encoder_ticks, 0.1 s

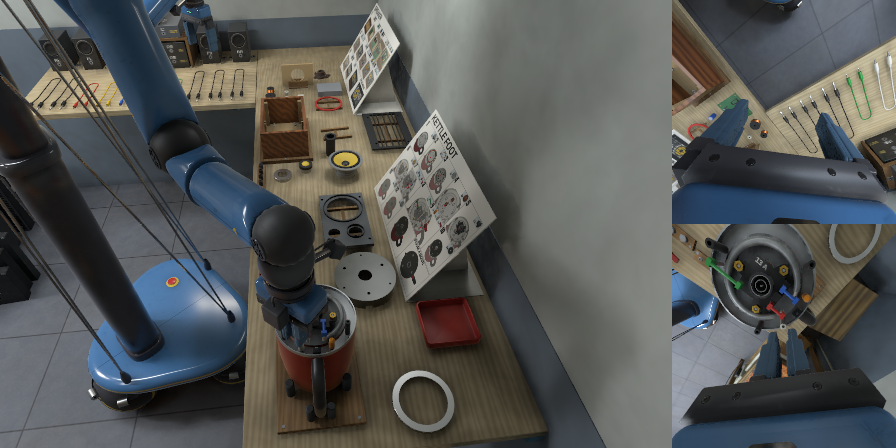R joints 96 28 77 0 -104 74, 29 -732 247, 0 0 -100, 18 -98 0, 13. L joints 12 18 97 0 -114 -3, 520 309 270, 0 0 -100, -16 99 0, 94. Torso joints 827. Base. Camera -175 -1028 841, 50 50 -70, 71 -71 0
3136,2365,2918,2047,862,2891,13,2184,2250,3147,2048,747,2016,94,827,0,0,2048

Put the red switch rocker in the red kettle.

3136,2365,2917,2047,862,2890,13,2184,2250,3148,2048,746,2016,94,827,0,0,2045
